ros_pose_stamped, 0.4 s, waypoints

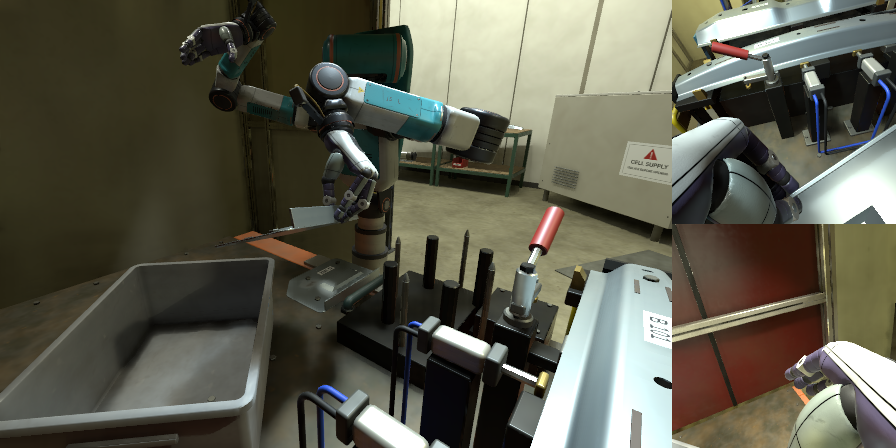R 516 -135 586, 56 50 -65, 73 -67 11, 93, tips 15 -10 122, 21 103 119, 4 105 123, -13 105 119, -28 102 98. L 602 351 301, 42 -10 -90, 21 -96 20, 1, tips 15 -39 122, 21 -53 121, 4 -56 123, -12 -55 119, -28 -53 107. Camera 1002 696 468, -71 -62 -33, -65 76 -1
right_pose: {position: {x: 0.5158, y: -0.1347, z: 0.5855}, orientation: {x: -0.823, y: -0.387, z: -0.398, w: 0.120}}
right_gripper: {position: 0.0931}
right_thumb: {thumb_x: 0.0148, thumb_y: -0.0097, thumb_z: 0.1220}
right_index: {index_x: 0.0213, index_y: 0.1034, index_z: 0.1191}
right_middle: {middle_x: 0.0039, middle_y: 0.1051, middle_z: 0.1229}
right_ring: {ring_x: -0.0125, ring_y: 0.1054, ring_z: 0.1195}
right_little: {little_x: -0.0284, little_y: 0.1015, little_z: 0.0984}
left_pose: {position: {x: 0.6020, y: 0.3506, z: 0.3008}, orientation: {x: 0.968, y: 0.122, z: 0.205, w: 0.077}}
left_gripper: {position: 0.0009}
left_thumb: {thumb_x: 0.0146, thumb_y: -0.0389, thumb_z: 0.1216}
left_index: {index_x: 0.0210, index_y: -0.0534, index_z: 0.1207}
left_middle: {middle_x: 0.0037, middle_y: -0.0563, middle_z: 0.1227}
left_ring: {ring_x: -0.0119, ring_y: -0.0551, ring_z: 0.1190}
left_little: {little_x: -0.0277, little_y: -0.0532, little_z: 0.1069}

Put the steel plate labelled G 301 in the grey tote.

right_pose: {position: {x: 0.5154, y: -0.1352, z: 0.5854}, orientation: {x: -0.823, y: -0.387, z: -0.398, w: 0.120}}
left_pose: {position: {x: 0.6586, y: 0.2808, z: 0.3070}, orientation: {x: 0.953, y: 0.159, z: 0.255, w: 0.038}}
left_gripper: {position: 0.0000}
left_thumb: {thumb_x: 0.0178, thumb_y: -0.0710, thumb_z: 0.1033}
left_index: {index_x: 0.0200, index_y: -0.0406, index_z: 0.1147}
left_middle: {middle_x: 0.0041, middle_y: -0.0462, middle_z: 0.1182}
left_ring: {ring_x: -0.0116, ring_y: -0.0504, ring_z: 0.1173}
left_little: {little_x: -0.0276, little_y: -0.0532, little_z: 0.1070}
